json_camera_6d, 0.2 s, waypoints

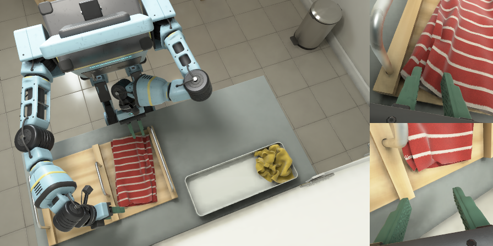R -263 338 1044, 47 23 85, 83 -45 -33, 60. L -201 47 1205, 23 88 43, -93 33 -17, 29. Base. Camera 1205, 4 -35 -94
{"right": {"position": [-0.263, 0.338, 1.044], "rotation": [-0.308, -0.862, 0.404, 0.829, -0.451, -0.331], "gripper": 0.060}, "left": {"position": [-0.201, 0.047, 1.205], "rotation": [0.288, 0.356, -0.889, -0.930, 0.327, -0.170], "gripper": 0.029}, "base": [0.000, 0.000, 0.000]}

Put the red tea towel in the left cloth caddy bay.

{"right": {"position": [-0.263, 0.338, 1.044], "rotation": [-0.308, -0.862, 0.404, 0.829, -0.451, -0.331], "gripper": 0.060}, "left": {"position": [-0.194, 0.055, 1.213], "rotation": [0.264, 0.330, -0.906, -0.935, 0.320, -0.156], "gripper": 0.029}, "base": [0.000, 0.000, 0.000]}
